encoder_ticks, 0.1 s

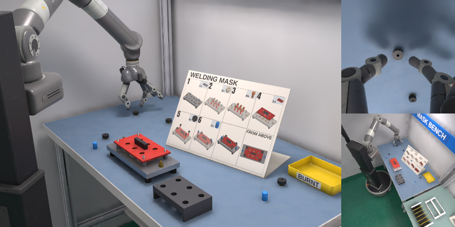R joints -9 61 -31 88 27 51 -15, 653 -124 56, -1 0 -100, 80 -60 -1, 43, tips 0 -34 176, 30 124 157, 0 32 178, -30 125 157. Torso joints 893. Base. Camera -993 -842 685, 89 30 -36, 31 -95 -3
1942,2737,1700,3046,2350,2625,1878,43,0,-34,176,30,124,157,0,32,178,-30,125,157,893,0,0,2048

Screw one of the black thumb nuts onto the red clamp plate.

1946,2738,1706,3053,2363,2605,1875,44,0,-35,176,30,125,157,0,33,178,-30,125,157,893,0,0,2048
